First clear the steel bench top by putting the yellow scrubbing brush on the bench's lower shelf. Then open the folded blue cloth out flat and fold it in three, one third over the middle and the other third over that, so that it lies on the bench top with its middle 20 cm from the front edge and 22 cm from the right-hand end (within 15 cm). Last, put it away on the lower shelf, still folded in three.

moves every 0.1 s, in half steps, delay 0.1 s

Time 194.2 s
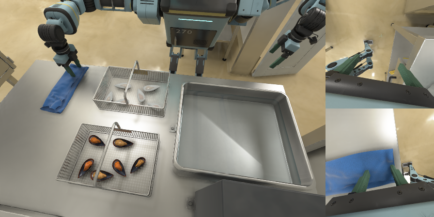C558 R386650404500600500518500598058e403597479 L643641412479598507466500406110e686575477

hold
R500504500500500500490
hold
hold
R498504500498500500497
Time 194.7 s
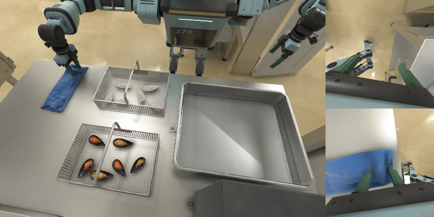C558 R386650404499600500518500598048e403597479 L643641412479598507466500406110e686575477

hold
hold
R498504498500500500490
hold
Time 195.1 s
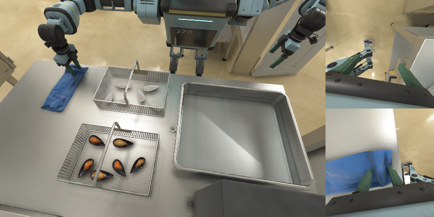C558 R386650404500600500518500598036e403597479 L643641412479598507466500406110e686575477

hold
R500504500
R500504500500500500490
R500504500500500500490
R498504500500500500497
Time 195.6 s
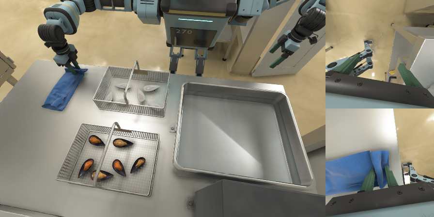C558 R386650404500600500518500598026e403596479 L643641412479598507466500406110e686575477

hold
hold
R500504500500500500490
hold
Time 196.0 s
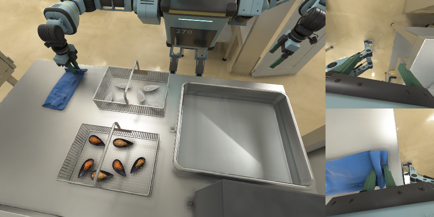C558 R386650404500600500518500598023e403596479 L643641412479598507466500406110e686575477

R500504500498500500497
hold
R498504500500500500500
hold
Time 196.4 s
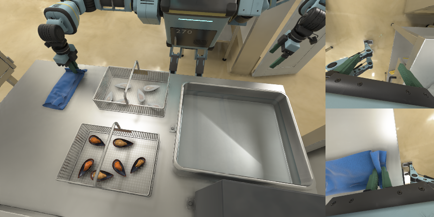C558 R386650404500600499518501598011e403597479 L643641412479598507466500406110e686575477

R500504500500500500494
R500504500500500500494
hold
hold
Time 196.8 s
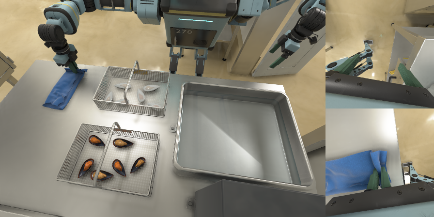C558 R386650403500600499518501598008e403597479 L643641412479598507466500406110e686575477

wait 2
R500496502
R500482500
R500468500
R500460500e500496498
R500468500e500498498
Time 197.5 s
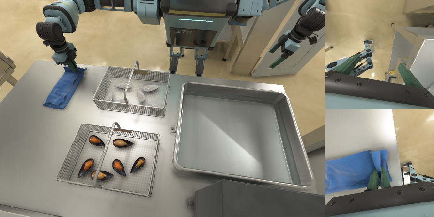C558 R386646404500600500518500598008e403596479 L643641412479598507466500406110e686575477

Re500498498
hold
hold
hold
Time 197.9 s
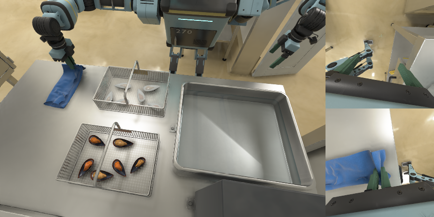C558 R386642404500600500518501598008e403596479 L643641412479598507466500406110e686575477

R497464485485500503500
R496428472470500506500
R495412468461500508500
R496412472461500508500
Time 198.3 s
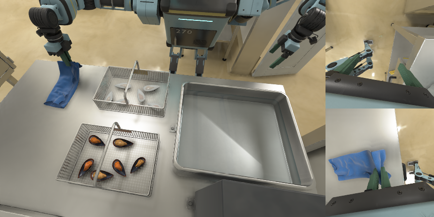C558 R386630399496598482518519597007e403596483 L643641412479598507466500406110e686575477

R496410481462500506500
R497412487464500506500
R499412496463500508500
R499412504461498508500
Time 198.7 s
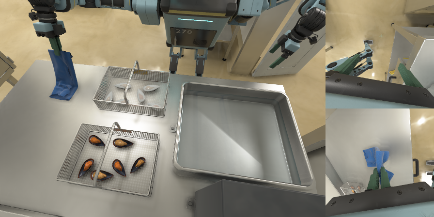C558 R385613396492591459517542589007e402598487 L643641412479598507466500406110e686575477

R499418514462498506500
R497424522464500506500
R494440538466504507500
R492456554470510507500
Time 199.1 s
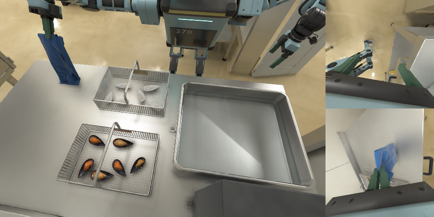C558 R384596400488575435513566574005e402604493 L643641412479598507466500406110e686575477

R486478573476520507500e510568537
R483498586482528506490e516574538
R481520594487532505500
R480534596487534505500
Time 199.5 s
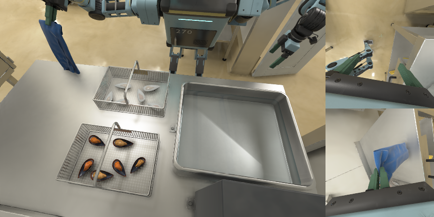C558 R381594419471561426522579557004e406624502 L643641412479598507466500406110e686575477

R480558588487532505500
R483574574488528506500
R487590557493520503500
R491600541498512502500
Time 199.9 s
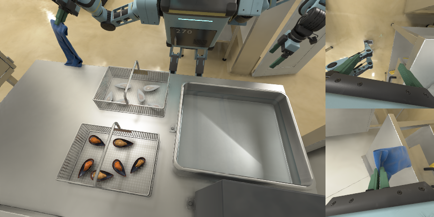C558 R377606434455554429529584545004e413641508 L643641412479598507466500406110e686575477

R494606525500508500500e572580537
R498610516500506500500e575572533
R498610510500506500500e578568526
R499610506e580562518
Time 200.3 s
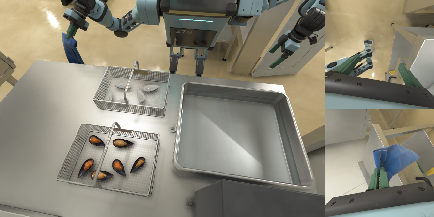C558 R376632440450553432531585543004e433663517 L643641412479598507466500406110e686575477

R499608504498504500500e581556514
R499610504498506500500e581550512
R499608504500506502500
R499608506500506502500
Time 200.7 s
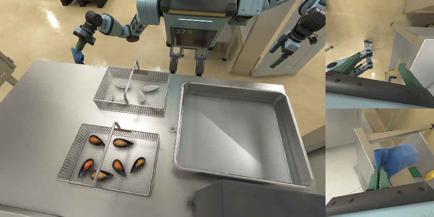C558 R376653440448553433533585541004e446671519 L643641412479598507466500406110e686575477

R499610506500506500500
R499610506498506500500
R499608504
R499602504500504500500
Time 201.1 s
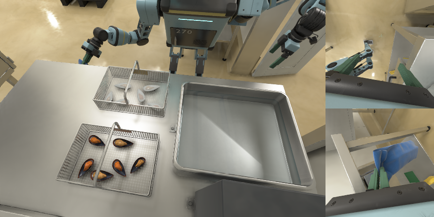C558 R375676441445552435534585539004e462679519 L643641412479598507466500406110e686575477

R499564504500504500500
R500522502
hold
hold
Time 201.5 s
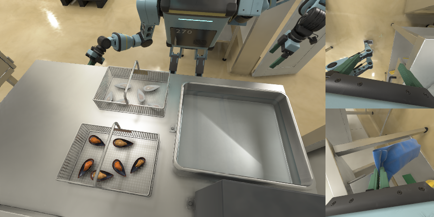C558 R375687442444552436534585539004e469681517 L643641412479598507466500406110e686575477

R500500500
hold
hold
hold
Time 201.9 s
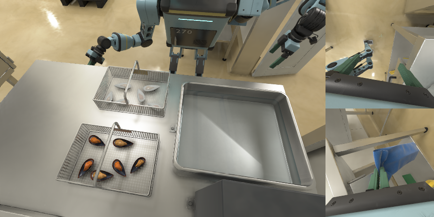C558 R375687442444552436534585539004e469681517 L643641412479598507466500406110e686575477

hold
hold
hold
hold
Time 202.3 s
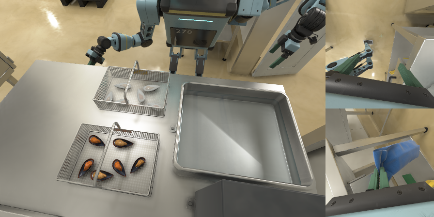C558 R375687442444552436535585539004e469681517 L643641412479598507466500406110e686575477

hold
hold
hold
hold
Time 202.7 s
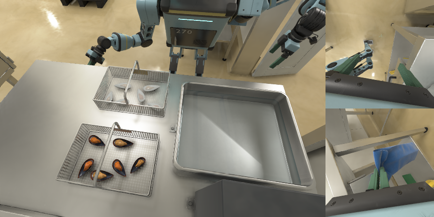C558 R375687442444552436535585539004e469681517 L643641412479598507466500406110e686575477

hold
hold
hold
hold
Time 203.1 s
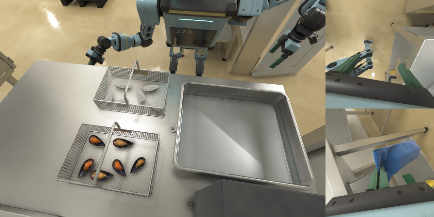C558 R375687442444552436535585539004e469681517 L643641412479598507466500406110e686575477

hold
hold
hold
hold
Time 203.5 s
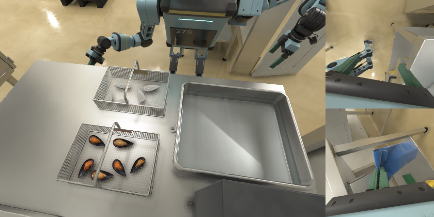C558 R375687442444552436535585539004e469681517 L643641412479598507466500406110e686575477

hold
hold
hold
hold
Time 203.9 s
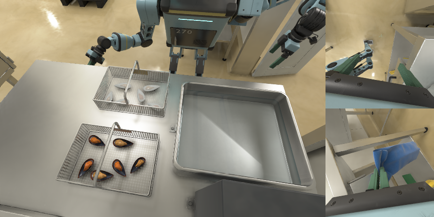C558 R375687442444552436535585539004e469681517 L643641412479598507466500406110e686575477

hold
hold
hold
hold
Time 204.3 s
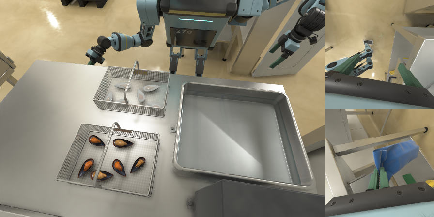C558 R375687442444552436534585539004e469681517 L643641412479598507466500406110e686575477

hold
hold
hold
hold
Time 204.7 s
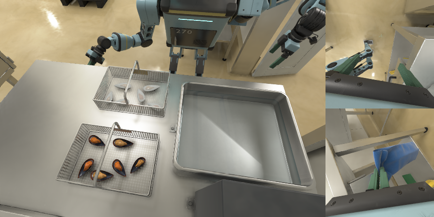C558 R375687442444552436535585539004e469681517 L643641412479598507466500406110e686575477

hold
hold
hold
hold
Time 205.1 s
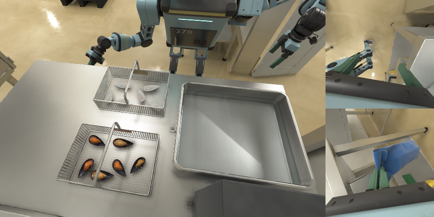C558 R375687442444552436535585539004e469681517 L643641412479598507466500406110e686575477

hold
hold
hold
hold
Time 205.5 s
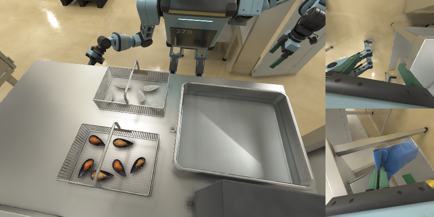C558 R375687442444552436535585539004e469681517 L643641412479598507466500406110e686575477

hold
hold
hold
hold
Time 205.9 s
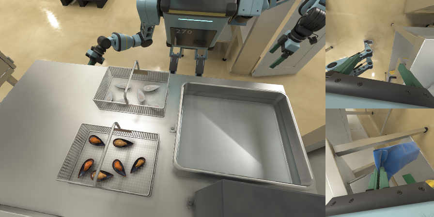C558 R375687442444552436535585539004e469681517 L643641412479598507466500406110e686575477

hold
hold
hold
hold
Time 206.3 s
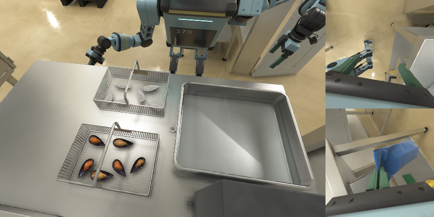C558 R375687442444552436535585539004e469681517 L643641412479598507466500406110e686575477

hold
hold
hold
hold
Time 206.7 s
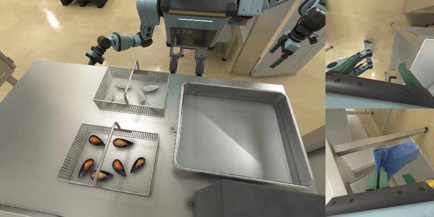C558 R375687442444552436535585539004e469681517 L643641412479598507466500406110e686575477

R500504500 L500506500
R500516500e502514500 L500516500e497508497
R500530502e502528502 L500528500e495518497
R500540502e502536502 L500538500e494528499
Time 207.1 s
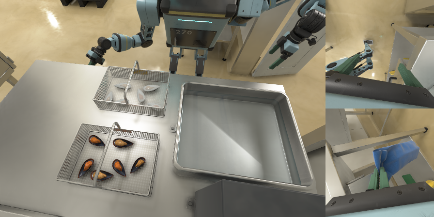C558 R375691442444552436535585539004e469684518 L643645412479597508466500406110e686577477

R500546500e502536500 L500548500500500500500e495530497
R500550500e504536501 L500552500e495530495
R500546500e502536500 L500546500e495530497
R500540500502500500500e502536502 L500540500e494532499
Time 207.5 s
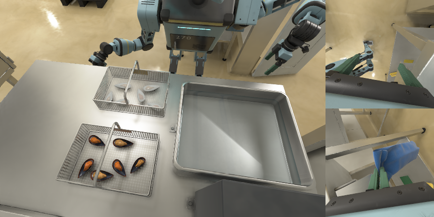C558 R375701442444552436534585539004e470691518 L643655412479597508466500406110e685583476

R500540500e500536502 L500540500e494532499
R500542498e502536502 L500542500e495532497
R500540498e502536500 L500538500e494532499
R500538500e502536500 L500538500e494532499
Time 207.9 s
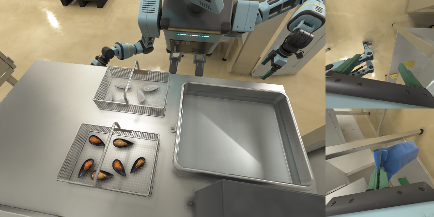C558 R375709442444553436534585540004e469697518 L643663412479597508466500406110e684589476

R500538500e502534502 L500540500e495532497
R500538500e502534502 L500538500e494532499
R500536500e500534502 L500536500e494532499
R500538500e502534502 L500538500e492532498
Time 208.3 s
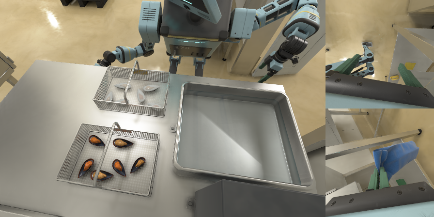C558 R375719442444553436534585540004e470706518 L643672412479598508466500406110e682597476

R500538500e500534502 L500538500e492532500
R500538500e500536502 L500538500e492534500
R500536500498500500500e500536502 L500536500e491536502
R500528498e497534503 L500530500e488534506
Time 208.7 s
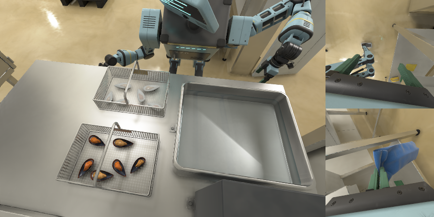C558 R375726442444552436534585540004e470712519 L643679412479597508466500406110e681603476

R500516500e497524505 L500516502e490526508
Re497510503
R500500500 L502500500
hold
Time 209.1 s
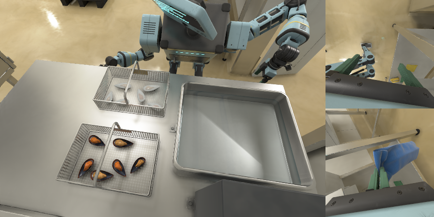C558 R375728442444552436534585539004e469717519 L643682412479598508466500406110e679608478

hold
hold
hold
R501502494498498502500
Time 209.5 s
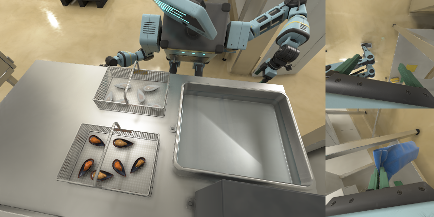C558 R375729442444552436534585539004e469717519 L643682412479597508466500406110e679608478

R509508467488490506500
R521514435479480510500
R526518420475474513500
R526518420474474515500
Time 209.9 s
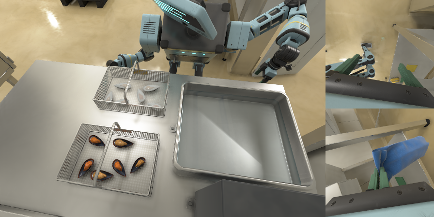C558 R378731432449542425526591533004e469717518 L643682412479597508466500406110e679608478

R526518422474474515500
R526518422477474513500e475508476
R522518421477474513500e488524446
R519514418477474513500e498536420
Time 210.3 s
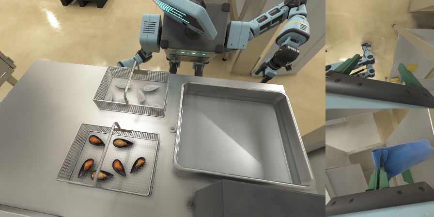C558 R383734415461523411512597520004e465718516 L643682412479597508466500406110e679608478

R515510415477476511500
R511510414481480510500
R505510415488488508500
R500510418
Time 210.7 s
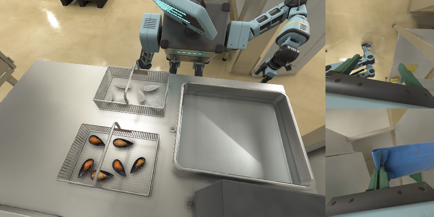C558 R386737397475505403502600505004e463725497 L643682412479597508466500406110e679608478

R496508419
R492506418500502500500
R488506417
R486506419500502500500
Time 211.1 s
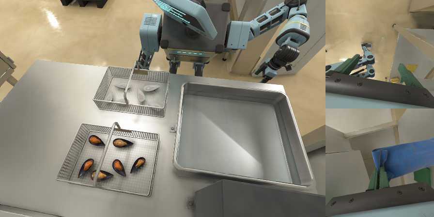C558 R385738377475504403501600503004e458726478 L643682412479597508466500406110e679608478

R486504419500502502500
R486502419
R486504419500502500500
R486504419
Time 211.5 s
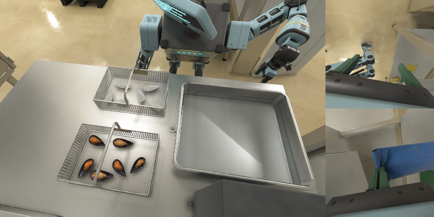C558 R381739360474503403500600503004e454723462 L643682412479597508466500406110e679608478

R486506419500502500500
R483506420
R484508425500502500500
R485508431500502500500
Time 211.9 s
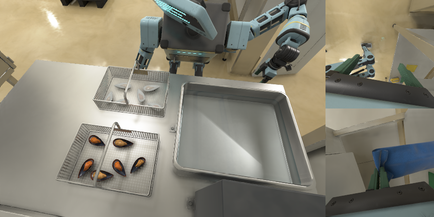C558 R378740344473502404500600502004e450718448 L643682412479597508466500406110e679608478

R494526456506502499500
R500550492515500495500
R503566521522498493500
R504566536522498495500
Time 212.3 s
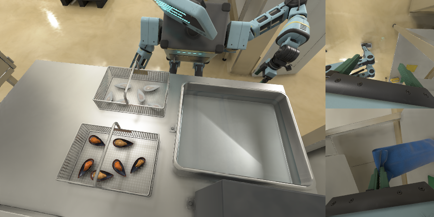C558 R378749339473511404503599511004e445709437 L643682412479597508466500406110e679608478

R507562541520500494500
R507562543520500494500
R507560543520500494500
R506560544520500494500
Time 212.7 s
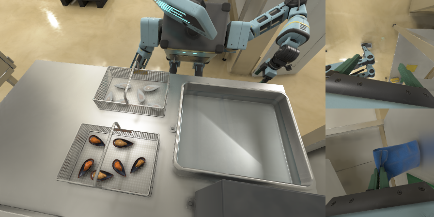C558 R379762347474527407507596526004e445713444 L643682412479597508466500406110e679608478

R508558545520498494500
R508556547520498494500
R508554547522498495500
R509552549526500494500
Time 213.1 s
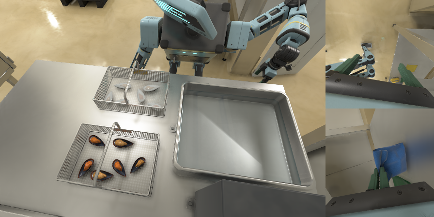C558 R381775357477541412510591540004e445716451 L643682412479597508466500406110e680608478

R509548549528500494500e483506549
R509544549528498494500e479502547
R509542551528498492500
R508542553529498490500
